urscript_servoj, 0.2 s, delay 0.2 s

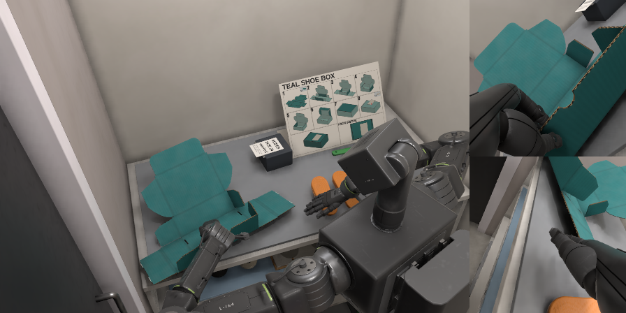R joints 50 71 -76 142 48 -56 30, 343 -152 56, -4 -4 -100, 68 73 -6, 26, tips 47 87 63, 23 122 80, 3 129 86, -15 122 82, -33 103 72. L joints 67 75 -81 132 42 -52 53, 465 225 116, 13 -4 -99, -95 29 -14, 0, tips 14 -34 104, 18 -44 106, 2 -41 105, -10 -40 101, -23 -39 92. Torso joints 730. Base. Camera -301 579 1203, 64 -38 -67, -57 -81 -9
servoj([0.8786, 1.2312, -1.3249, 2.4845, 0.8329, -0.9696, 0.5181]) # right
rq_move(173) # right
set_thumb([0.047, 0.087, 0.063]) # right
set_index([0.023, 0.122, 0.080]) # right
set_middle([0.003, 0.129, 0.086]) # right
set_ring([-0.015, 0.122, 0.082]) # right
set_little([-0.033, 0.103, 0.072]) # right
servoj([1.1778, 1.3115, -1.4153, 2.3011, 0.7353, -0.9114, 0.9327]) # left
rq_move(255) # left
set_thumb([0.014, -0.034, 0.104]) # left
set_index([0.018, -0.044, 0.106]) # left
set_middle([0.002, -0.041, 0.105]) # left
set_ring([-0.010, -0.040, 0.101]) # left
set_little([-0.023, -0.039, 0.092]) # left
set_torso([0.730])
set_base([0.000, 0.000, 0.0000])

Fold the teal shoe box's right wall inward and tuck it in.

rq_move(174) # right
set_middle([0.003, 0.129, 0.085]) # right
set_little([-0.033, 0.103, 0.071]) # right
servoj([1.1895, 1.3211, -1.4181, 2.2760, 0.8096, -0.8525, 0.8229]) # left
set_thumb([0.016, -0.067, 0.084]) # left
set_index([0.015, -0.021, 0.094]) # left
set_middle([0.004, -0.032, 0.099]) # left
set_ring([-0.010, -0.039, 0.101]) # left
set_little([-0.022, -0.040, 0.091]) # left
set_base([0.000, 0.000, -0.0002])
